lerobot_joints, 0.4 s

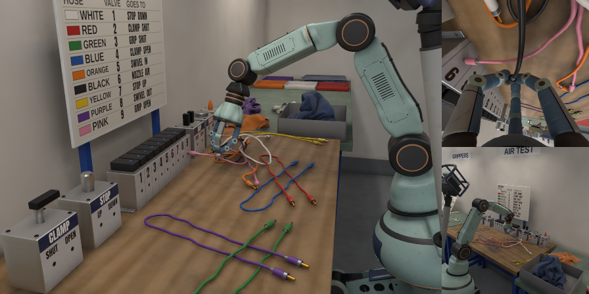R joints 3 9 94 26 53 -162, 534 55 72, 22 32 -92, -82 57 0, 5, tips 0 -19 147, 4 3 145, -7 5 145. Torso joints 73. Base. Camera 179 1203 461, 28 -91 -30, -96 -29 -1
{"j1.pos": 3.3, "j2.pos": 9.2, "j3.pos": 94.4, "j4.pos": 25.5, "j5.pos": 53.4, "j6.pos": -162.2, "grip.pos": 4, "thumb_x.pos": 0.0, "thumb_y.pos": -18.6, "thumb_z.pos": 147.0, "index_x.pos": 3.5, "index_y.pos": 3.4, "index_z.pos": 145.3, "middle_x.pos": -7.2, "middle_y.pos": 4.9, "middle_z.pos": 145.5, "t1.pos": 72.8, "forward.pos": 0.0, "left.pos": 0.0, "turn_left.pos": 0.0}

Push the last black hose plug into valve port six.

{"j1.pos": 0.0, "j2.pos": 10.1, "j3.pos": 93.6, "j4.pos": 25.9, "j5.pos": 53.1, "j6.pos": -162.5, "grip.pos": 1, "thumb_x.pos": 0.0, "thumb_y.pos": -0.1, "thumb_z.pos": 137.7, "index_x.pos": -13.0, "index_y.pos": -7.5, "index_z.pos": 132.4, "middle_x.pos": 9.4, "middle_y.pos": -5.2, "middle_z.pos": 133.6, "t1.pos": 72.8, "forward.pos": 0.2, "left.pos": 0.0, "turn_left.pos": 0.0}
